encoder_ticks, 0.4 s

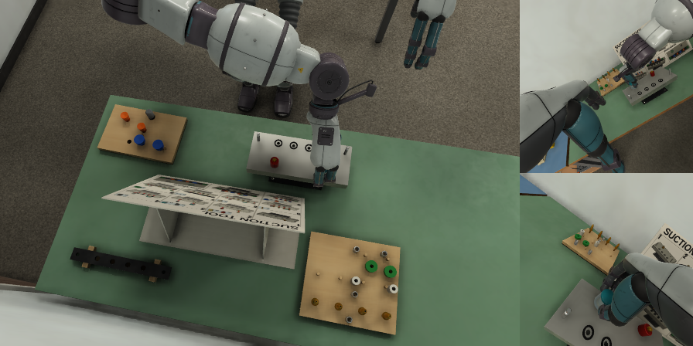R joints 145 -2 -106 87 71 -72 91, 745 297 903, 0 1 -100, 100 8 0, 25, tips 21 35 153, 34 81 154, 9 80 153. L joints 36 81 47 132 91 -102 36, 481 443 1109, 0 0 -100, -100 0 0, 119, tips 21 14 152, 30 -130 154, 6 -130 154. Torso joints 276. Base. Camera 1112 233 1772, -35 -10 -93, -19 98 -3
3693,2024,847,3040,2859,1229,3081,25,21,35,153,34,81,154,9,80,153,2457,2969,2586,3547,3084,888,2455,119,21,14,152,30,-130,154,6,-130,154,276,0,0,2048

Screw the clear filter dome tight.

3630,1986,914,2984,2819,1052,3201,10,24,51,149,33,75,153,9,75,152,2455,2967,2584,3548,3080,890,2454,119,21,14,152,30,-130,154,6,-130,154,279,0,0,2048
